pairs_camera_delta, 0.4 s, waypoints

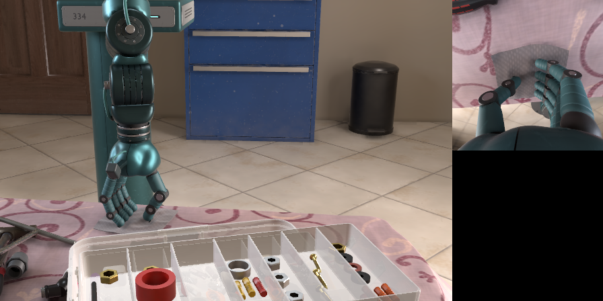R -170 117 1083, -1 95 31, -98 -7 20, 25, tips 0 -22 144, 35 21 146, 12 21 146, -12 21 146, -35 21 146. Camera 886, 0 -95 -31

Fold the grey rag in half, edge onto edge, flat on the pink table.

position x=+0 y=+3 z=+1 rotation rx=+0.0 ry=+0.0 rz=+0.2 grip=-10 thumb thumb_x=+0 thumb_y=+6 thumb_z=-1 index index_x=+0 index_y=-4 index_z=+0 middle middle_x=+0 middle_y=-4 middle_z=+0 ring ring_x=+0 ring_y=-4 ring_z=+0 little little_x=+0 little_y=-4 little_z=+0
